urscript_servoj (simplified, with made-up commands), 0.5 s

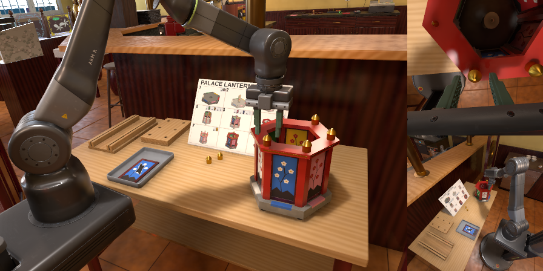R joints 37 41 76 0 63 -42, 458 -377 266, 0 0 -100, 10 -99 0, 44. Torso joints 540. Base. Camera -222 -630 610, 74 51 -44, 54 -84 -7
servoj([0.6376, 0.7136, 1.3263, -0.0014, 1.1008, -0.7407])
rq_move(153)
set_torso([0.540])
set_base([0.000, 0.000, 0.0000])

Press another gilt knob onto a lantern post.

servoj([0.4992, 0.6687, 1.3168, -0.0011, 1.1566, -0.6029])
